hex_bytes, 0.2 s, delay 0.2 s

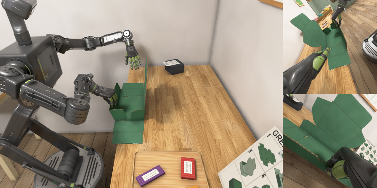R -195 678 949, 24 97 0, 97 -24 -1, 0, tips 15 36 124, 22 49 125, 4 50 125, -13 49 121, -28 49 109. L -105 622 1343, 0 100 0, -26 0 96, 28, tips 55 -104 74, 26 -140 101, 4 -154 101, -17 -142 101, -40 -123 85. Base. Camera 1543, -2 55 84, 100 5 0

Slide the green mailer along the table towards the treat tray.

800800800800800800FFF7E777283D80884C8138008008007FD81680A800800800800800800800800800B4A800800800800800800800800800800800800800800800800800800
